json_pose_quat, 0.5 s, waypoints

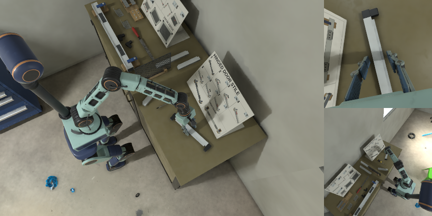R 554 -334 32, 11 -34 -93, -95 -30 0, 55. Base. Camera 234 -600 1355, 16 33 -93, 88 -47 -1
{"arm": {"position": [0.554, -0.334, 0.032], "rotation": [0.108, 0.792, -0.583, 0.146], "gripper": 0.055}, "base": [0.000, 0.000, 0.000]}

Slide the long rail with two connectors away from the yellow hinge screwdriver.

{"arm": {"position": [0.555, -0.337, 0.026], "rotation": [0.106, 0.791, -0.583, 0.151], "gripper": 0.015}}
